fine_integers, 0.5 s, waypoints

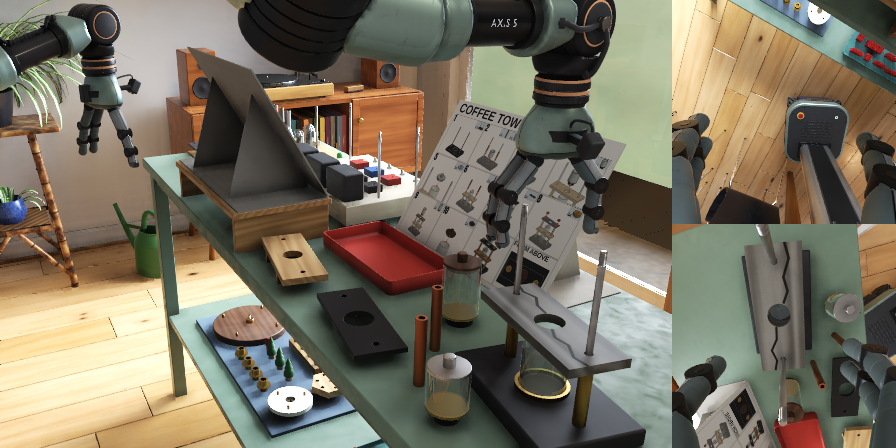R 433 -601 233, 0 1 -100, -81 59 0, 105, tips 0 -62 145, 12 60 147, -12 60 147. L 390 238 193, 0 0 -100, 0 -100 0, 126, tips 0 75 145, 12 -74 147, -12 -74 147. Base. Camera -308 -890 525, 72 59 -36, 63 -77 0
43328,-60070,23336,-14257,27964,83,10490,0,-6175,14540,1151,6019,14688,-1152,6031,14707,39022,23833,19339,-31387,3,36,12610,0,7515,14544,1151,-7409,14653,-1151,-7409,14653,0,0,0

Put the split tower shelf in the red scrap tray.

44039,-60435,23434,-14659,27817,58,10543,0,-6209,14534,1151,6063,14680,-1152,6075,14699,38993,23823,19350,-31388,3,45,12610,0,7516,14544,1151,-7410,14652,-1152,-7410,14652,4,-1,1
